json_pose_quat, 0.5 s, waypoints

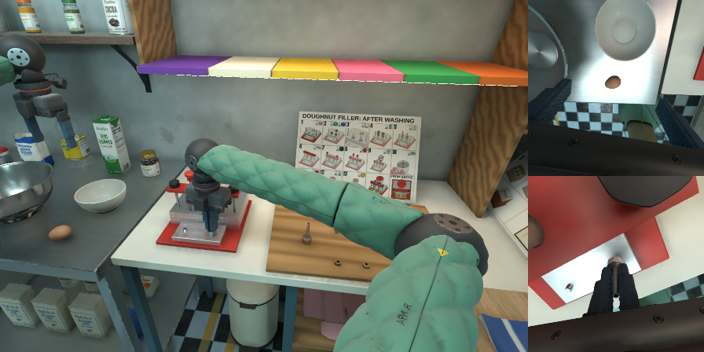R 723 37 60, 0 0 -100, -7 -100 0, 9. L 674 459 270, 0 0 -100, 0 -100 0, 110. Base. Camera 202 -290 551, 83 28 -49, 32 -95 1
{"right": {"position": [0.723, 0.037, 0.060], "rotation": [0.001, 0.999, -0.034, 0.000], "gripper": 0.009}, "left": {"position": [0.674, 0.459, 0.270], "rotation": [0.000, -1.000, 0.000, 0.001], "gripper": 0.110}, "base": [0.000, 0.000, 0.000]}

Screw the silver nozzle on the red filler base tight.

{"right": {"position": [0.724, 0.037, 0.060], "rotation": [0.002, 0.961, -0.276, -0.001], "gripper": 0.024}, "left": {"position": [0.674, 0.458, 0.270]}}
